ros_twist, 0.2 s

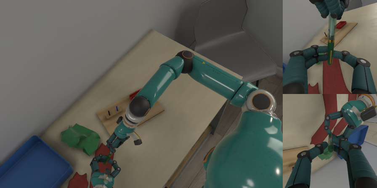R 513 116 967, 26 46 -85, 25 82 52, 8, tips 0 -14 145, 12 13 147, -12 10 147. L 539 153 891, 41 -85 -34, -88 -27 -40, 7, tips 0 13 129, 12 -11 130, -12 -11 130. Base. Camera 182 417 2010, 29 -46 -84, -88 -48 -4

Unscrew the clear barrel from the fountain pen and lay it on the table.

right_twist: {linear: {x: -0.003, y: 0.005, z: 0.000}, angular: {x: 0.47, y: 0.85, z: -1.59}}
right_gripper: {position: 0.015}
right_thumb: {thumb_x: 0.000, thumb_y: -0.009, thumb_z: 0.000}
right_index: {index_x: 0.000, index_y: 0.008, index_z: 0.000}
right_middle: {middle_x: 0.000, middle_y: 0.008, middle_z: 0.000}
left_twist: {linear: {x: 0.000, y: 0.000, z: 0.000}, angular: {x: 0.00, y: 0.00, z: 0.00}}
left_gripper: {position: 0.000}
left_thumb: {thumb_x: 0.000, thumb_y: 0.000, thumb_z: 0.000}
left_index: {index_x: 0.000, index_y: 0.000, index_z: 0.000}
left_middle: {middle_x: 0.000, middle_y: 0.000, middle_z: 0.000}
cmd_vel: {linear: {x: 0.000, y: 0.000}, angular: {z: 0.00}}
